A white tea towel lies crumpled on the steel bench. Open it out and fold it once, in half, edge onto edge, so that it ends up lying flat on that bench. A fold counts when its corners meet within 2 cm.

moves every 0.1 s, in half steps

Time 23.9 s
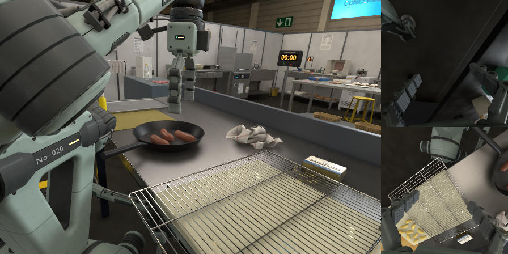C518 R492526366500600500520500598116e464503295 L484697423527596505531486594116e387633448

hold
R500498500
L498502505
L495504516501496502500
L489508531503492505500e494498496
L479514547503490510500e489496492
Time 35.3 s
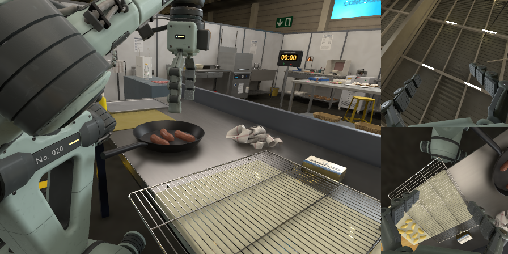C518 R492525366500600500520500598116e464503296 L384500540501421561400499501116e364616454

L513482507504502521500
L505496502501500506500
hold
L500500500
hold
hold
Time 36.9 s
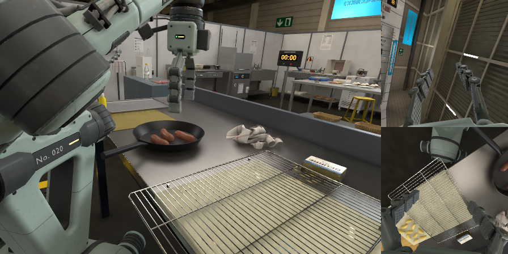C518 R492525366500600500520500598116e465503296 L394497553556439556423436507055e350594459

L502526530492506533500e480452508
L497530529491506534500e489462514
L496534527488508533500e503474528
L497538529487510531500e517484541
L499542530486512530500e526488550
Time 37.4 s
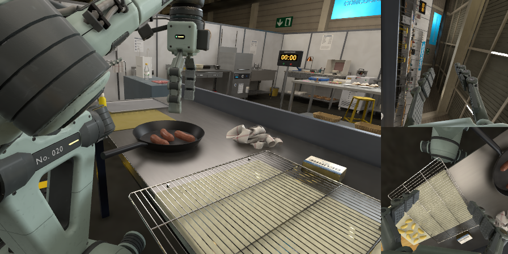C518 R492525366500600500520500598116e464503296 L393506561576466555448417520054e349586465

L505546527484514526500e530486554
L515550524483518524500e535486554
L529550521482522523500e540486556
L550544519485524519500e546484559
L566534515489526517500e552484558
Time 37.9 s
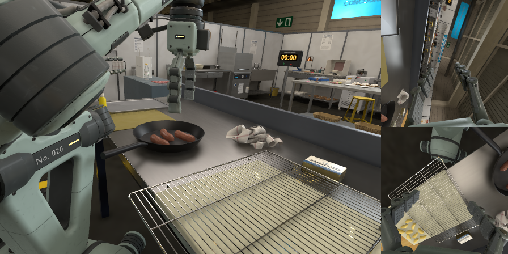C518 R492525366500600500520500598116e464503296 L400519567590492542473413540054e360582481

L566522511491524514500e549482551
L557514507494518510500e538484539
L532504501498510505500e521492519
L509500500
hold
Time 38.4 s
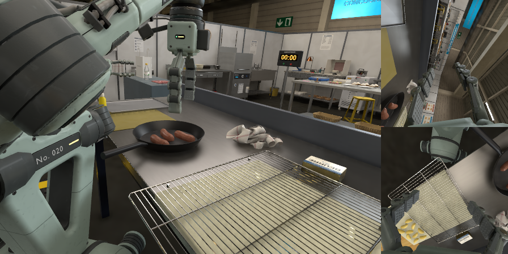C518 R492525366500600500520500598116e464503296 L411522569596500529486413547054e368579490

hold
L519484497504504498500
L540468495507508496500e524490521
L561462491508512498500e538488530
L573464489506514499500e541486531
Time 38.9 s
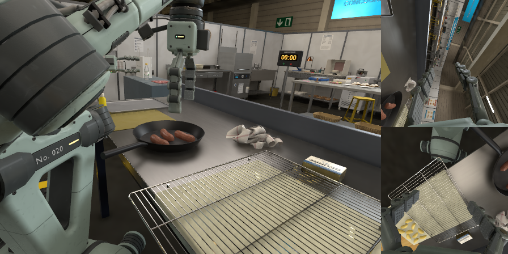C518 R492525366500600500520500598116e464503296 L422516567598498522488411544054e373577494

L575466488506514499500e540484529
L571468486508514498500e540488525
L562472484505514497500e536488522
L555474485504512498500e534490518
L553476484505512497500e534490518
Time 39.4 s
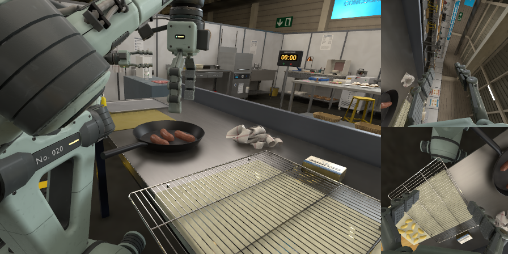C518 R492525366500600500520500598116e464503296 L438508564599496510492409541054e383573501

L552476482506512499500e532490515
L552478482504510500500e530488514
L551476481504510498500e530488514
L550476479505510497500e530488514
L551476476506512499500e533488512
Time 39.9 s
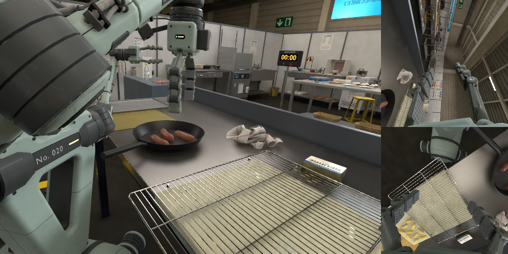C518 R492525366500600500520500598116e464503296 L454501558600494498496407536054e392570505

L555474472506512499500e534484514
L559472470505512497500e539486514
L563470465505514497500e543484514
L568470461506516499500e551484512
L577476454511516503500e572484513
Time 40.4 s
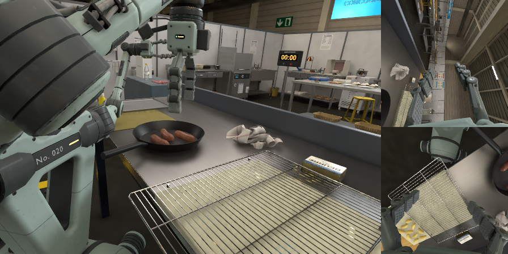C518 R492525366500600500520500598116e464503296 L472493549599495484500405531054e404566508

L587484451514514506500e587484512
L593490445515514508500e587484507
L592494442516514510500e580482502
L589498441519514511500e566482498
L588502439519514511500e554480495
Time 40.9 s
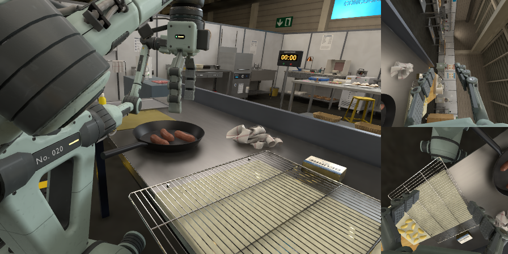C518 R492525366500600500520500598116e464503296 L498491533595507470512402514054e426561510

L587510437520512512500e542482494
L584514437522512513500
L582520436524512512500
L581526434525512514500
L578532433526512516500
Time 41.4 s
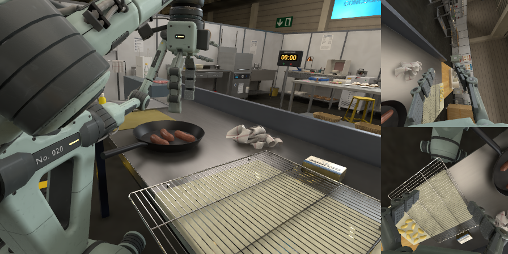C518 R492525366500600500520500598116e464503296 L522497515589527463525404489054e436555509

L575536432528512515500
L569540433530512514500
L564544436531512516500
L557548439530510518500
L550552445530510518500
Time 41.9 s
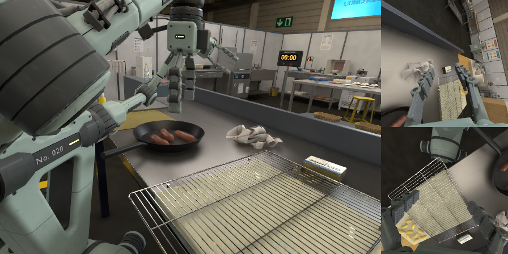C518 R492525366500600500520500598116e464503296 L539507499580549464536415462054e444548507

L541556452531508518500
L533558459531506518500
L526556462530506518500e516480492
L519554463531506518500e516478492
L509550466533506517500e516486492
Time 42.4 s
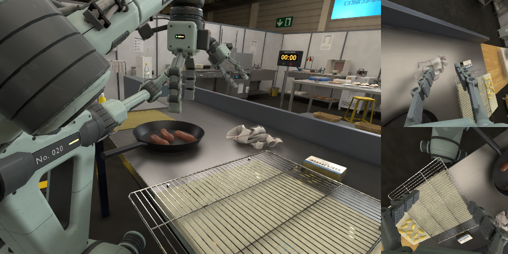C518 R492525366500600500520500598116e465503296 L548525486565573480546441434054e450543504

L506550468531506518500e518488491
L501546472531506516500e510482493
L497544472532508515500
L490540476532508515500
L487540480532506515500
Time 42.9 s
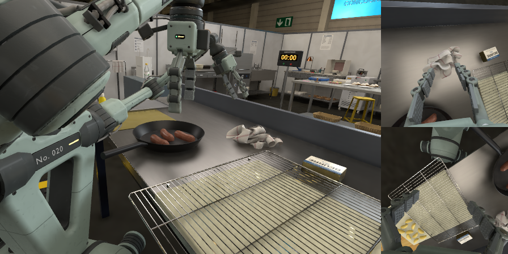C518 R492525366500600500520500598116e464503296 L547537478552585502548472417054e453539502

L483540484534504514500
L480538488532504515500
L480532492527504513500
L483526497521502510500
L488514499512502505500
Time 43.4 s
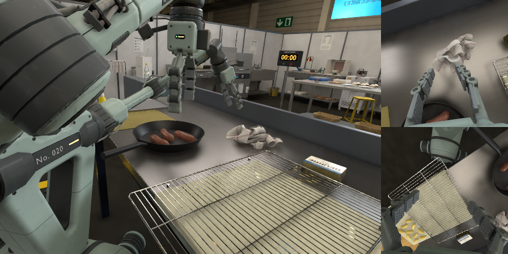C518 R492525366500600500520500598116e464503296 L543546476544587522548498412054e455538501

hold
hold
hold
L502504504496484500492
L502510508491466500500
L503516510485450501500e509480491
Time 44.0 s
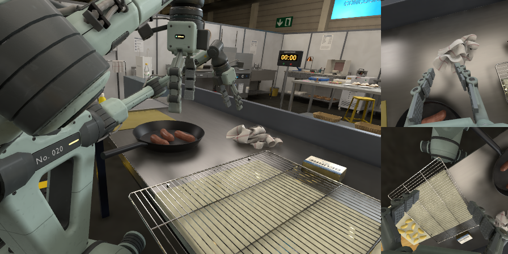C518 R492525366500600500520500598116e464503296 L542547477540588525558497419054e456537500

L505518513482438500500e510474488
L504518516481432498500e509470486
L504520516479430499500
L503520514479430499500e511474486
L505520513479430499500e510468484
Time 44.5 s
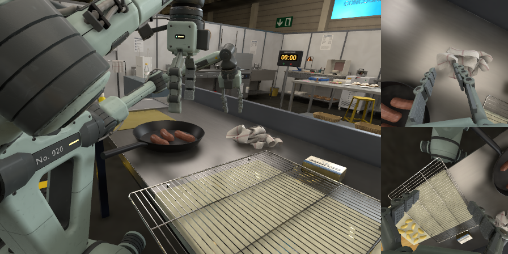C518 R492525366500600500520500598116e464503296 L543553481522593528595486472046e459529497

L505518513481430498500e506472486
L503520514481430498500e509478486
L503520514479430499500e510484488
L505520513479432499500
L505520513481432498500
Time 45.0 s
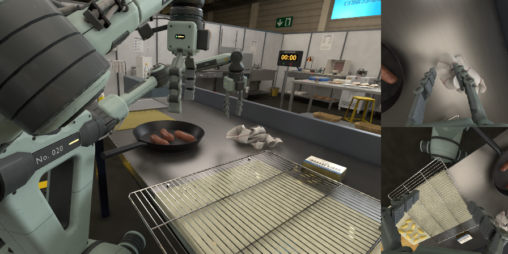C518 R492525366500600500520500598116e465503295 L544558485506598518590487541046e462524493

L505522513481430498500
L505520511479430499500
L505524509480434501500
L503536510486448498500
L503548510490466498500
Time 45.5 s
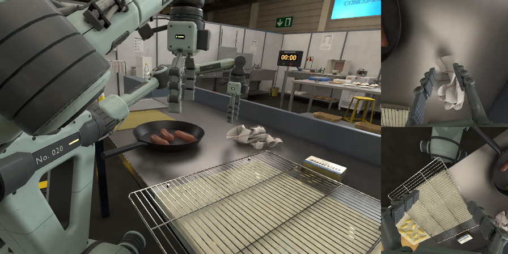C518 R492525366500600500520500598116e465503295 L546566488500600502549498587046e463526493

L501558506496482500500
L501562502
L500550500
L500536500
L500528500
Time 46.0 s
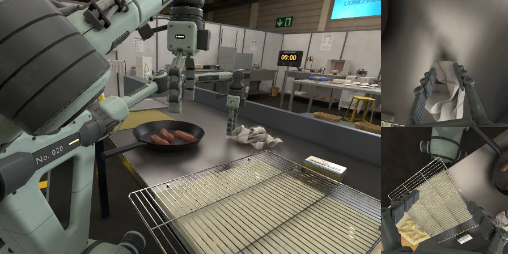C518 R492525366500600500520500598116e465503295 L546579489500600500542500591046e462531496

L500524500
L500514500
hold
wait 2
L501506502500500500490
L501506502500500500490
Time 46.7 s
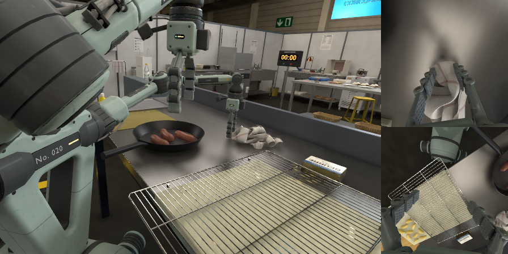C518 R492525366500600500520500598116e465503295 L546583489500600500542500591047e462532496

L500506500500500500490
hold
L501506502500500500490
L501506502500500500490
L501506502501500502490
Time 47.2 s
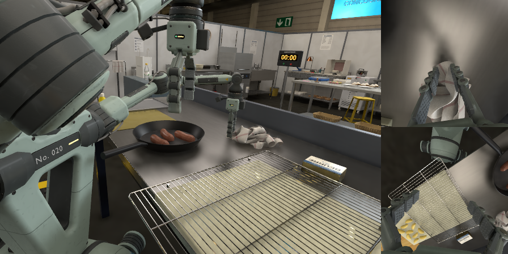C518 R492525366500600500520500598116e465503295 L546582488501600500542500591030e462532496

L501506502501500502490
L499506503500500500490
L499506503500500500490
L501506502500500500492
L500506500500500500494
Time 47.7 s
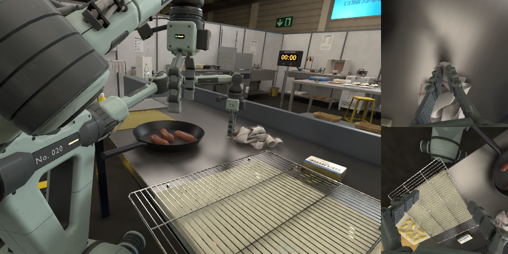C518 R492525366500600500520500598116e465503296 L546583489500600500542500591011e462532496

L500504500500500500494
L501504502499500503495
hold
L498504501500502500500
L498504501
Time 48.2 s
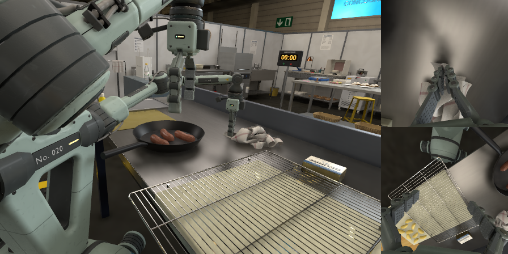C518 R492525366500600500520500598116e465503296 L546583489500600500542500591003e462532496

L500504500500500500500
hold
hold
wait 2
L497480504
L494454505
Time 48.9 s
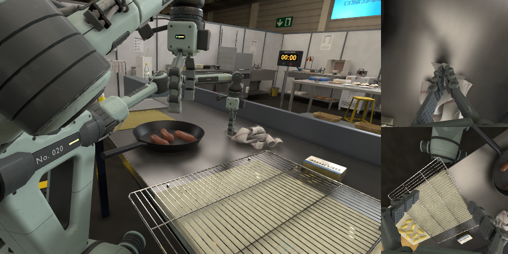C518 R492525367500600500520500598116e465503296 L546580489500600500542500591003e462531496

L489430505
L484418508
L475414513498504492500
L470414516495506482500e463510524
L464414521495508478500e456516527
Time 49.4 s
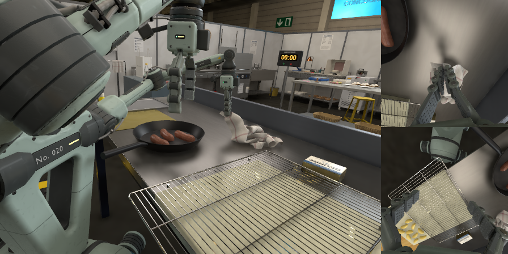C518 R492525366500600500520500598116e465503296 L539557492510599497545498589003e456528498

L462416522495510478500e453504522
L461416520494510479500e455492517
L461420520494508480500e455488512
L468436516496506484500e462488508
L479456511499506489500e475490504
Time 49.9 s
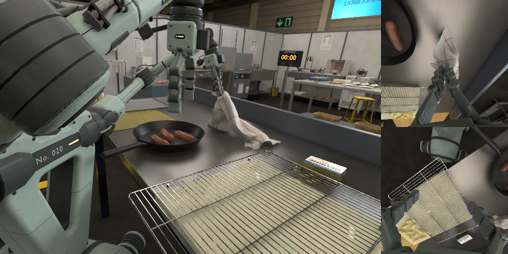C518 R492525366500600500520500598116e464503296 L529536497528595491551493586003e443527502

L490476507500504496500e491492500
Le497496499
L502500499500500500500
hold
hold
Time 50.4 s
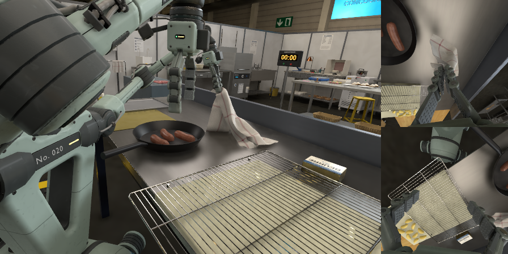C518 R492525366500600500520500598116e465503296 L528534498530595491552492585003e442526503

hold
hold
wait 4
R513504520506512504460e498496510
R526510543514524506460e504498521
R542516564522536509460e516510528
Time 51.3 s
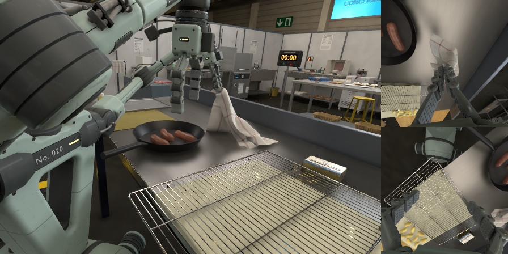C518 R495526371498600505529496595115e465502298 L528534498529595491552492585003e442526503

R552518579528544510500e525518535
R558520587531548511460e525522535
R557520590531550511460
R556522588531550511465 L498500501
R558524587532550510500
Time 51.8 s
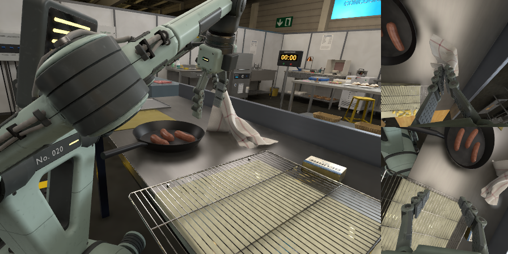C518 R510532395495594533570480569076e471508308 L528534498529595491552492585003e442527503

R559530584532552510500
R559534584532552510500
R558538583532552510500
R556542579532552510500
R555548577533552512500e514526506
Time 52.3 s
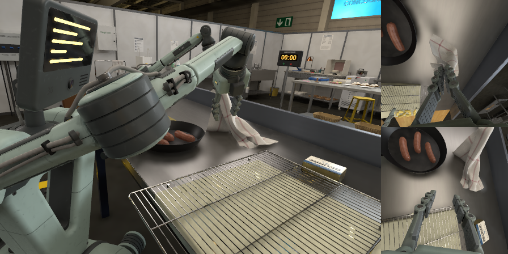C518 R525542418508580559595476520046e477518313 L528534498529595491552492585003e442527503

R555554573532552510500
R553558569532552510500
R551562568532552510500
R551564564531550511500
R546560559530546510500
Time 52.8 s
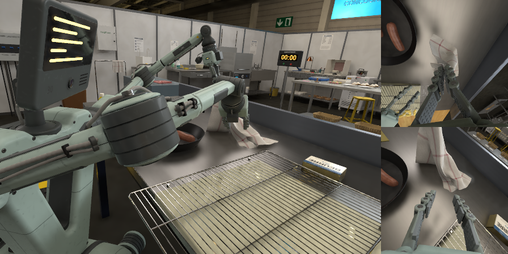C518 R540558438531563571594490467046e480523320 L528534498529595491552492585003e442527503

R537548546524538508500
R523532531516526505500
R512514514507514501500
hold
hold
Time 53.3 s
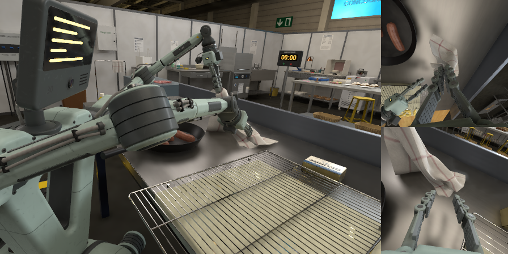C518 R546566445544556570585500447046e478522328 L528534498529595491552492585003e442527503

R500502500500500500500
L499500498
R498500501 L486500487503498496500e488508506
L471498474505498493500e473520514
L457496464508498489500e469532518
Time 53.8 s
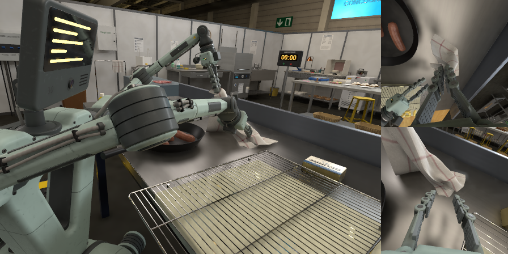C518 R546566445544556570585500447046e478522328 L526534496531595493551490586003e439529504

L449496457510498488500e471538517
L446498451510498488500e476538515
L447498453509498491500e488538511
L456498462508500494500e496528506
L471500474504500495500e481500503
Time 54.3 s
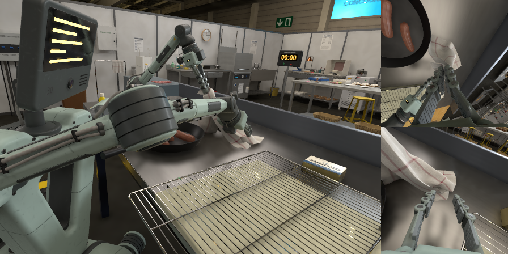C518 R546566445544556570585500447046e478522328 L511533483543590503547474584003e434540508

L485500488e476486501
R500500500
hold
hold
hold
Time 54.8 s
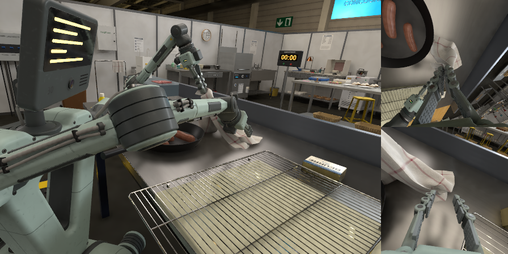C518 R546566445544556570585500447046e478522328 L510533481544590504547474584003e431539508

hold
hold
hold
hold
hold
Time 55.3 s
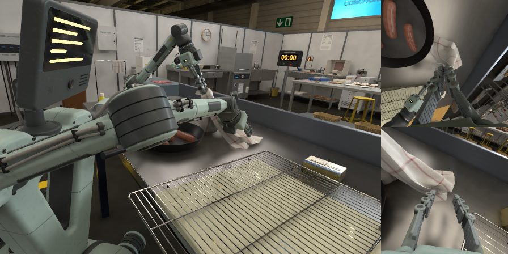C518 R546566445544556570585500447046e478522328 L510533481543590503547474584003e431538508

hold
hold
hold
hold
hold
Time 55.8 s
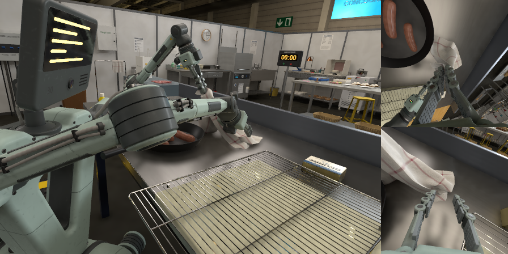C518 R546566445544556570585500447046e478522328 L510533481543590503547474584003e431538508

hold
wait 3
R500514513500508500500
R499526528500514500500
R497530533500516500500
R499530530500518500500
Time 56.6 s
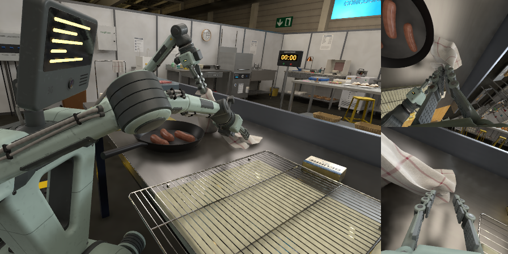C518 R546572451550556566579500439046e475518337 L510533481543590504547474584003e431538508

R497530529500516500500e498516539 L499500498
R498528526500512500500e524560508
R504526516500510500500e530574498
R505524511e525566496
R504524507e518554495
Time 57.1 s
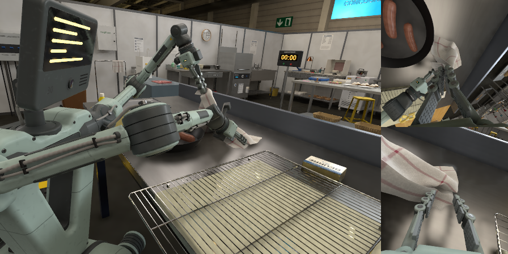C518 R546578456556556561573500432046e479531341 L509533481543590503547474584003e431539508

R505524504e513548495
R505522502e511544495
R503514501e506526499
Re502510499
hold
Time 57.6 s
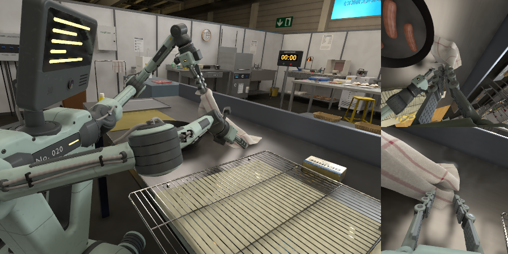C518 R547582456556556561574500432047e481540340 L509533481544590503547474584003e431539508

hold
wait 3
R500504500500500500490
R500504500500500500490
R500504500501500502490
hold
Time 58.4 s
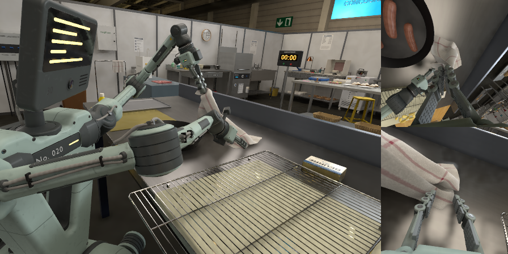C518 R547583456557556561573500432047e481540340 L509533481543590503547474584003e431539508

hold
R499504503498500501490
R499504503498500501490
R498504501500500500490
R500504500501500502490
